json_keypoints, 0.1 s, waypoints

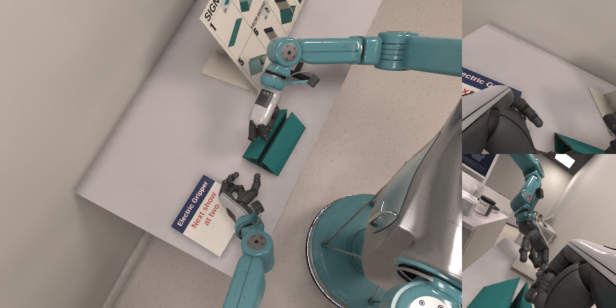R 466 26 80, -20 39 -90, 7 92 38, 0, tips 21 44 80, 19 36 119, 6 44 74. L 457 127 61, 14 -89 -43, -88 -31 36, 28, tips 17 -17 124, 15 -75 125, 7 -44 70. Base. Camera 293 322 973, 24 -24 -94, -84 -53 -8
{"right": {"points": [489.9, -20.8, 188.0, 465.5, 16.7, 76.2, 467.0, 35.1, 83.8], "thumb": [21.1, 44.3, 80.1], "index": [19.4, 36.3, 119.1], "middle": [5.8, 43.6, 74.3]}, "left": {"points": [440.0, 234.3, 112.1, 435.6, 119.8, 69.3, 477.5, 134.4, 52.3], "thumb": [16.6, -17.3, 124.2], "index": [15.3, -75.4, 125.0], "middle": [6.7, -44.1, 69.7]}, "base": [0.0, 0.0, 0.000]}

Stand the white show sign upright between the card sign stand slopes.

{"right": {"points": [492.6, -14.6, 197.2, 469.0, 22.8, 85.2, 471.1, 41.3, 92.7], "thumb": [21.4, 44.6, 80.7], "index": [17.4, 46.3, 124.1], "middle": [5.7, 43.7, 75.0]}, "left": {"points": [467.8, 255.4, 127.9, 452.3, 141.8, 85.2, 495.7, 152.5, 67.9], "thumb": [16.6, -16.8, 124.2], "index": [15.0, -76.2, 125.0], "middle": [5.7, -43.1, 73.7]}, "base": [-0.1, 0.0, 0.000]}
